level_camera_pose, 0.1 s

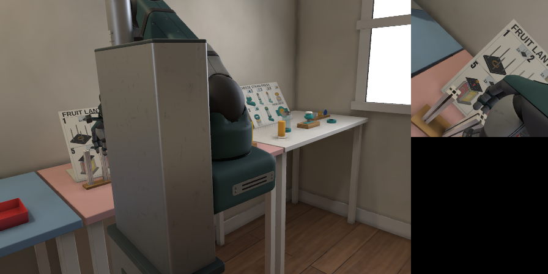R -406 310 1114, 0 100 0, -65 0 76, 34, tips 15 22 124, 21 71 126, 4 71 125. Base. Camera 437, -1 24 97, 100 4 0
R399577529500600500435500576034t500500500i500500500m500500500 B500500500

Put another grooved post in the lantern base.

R399577529500600500435500576025t500504500i500493499m500496500
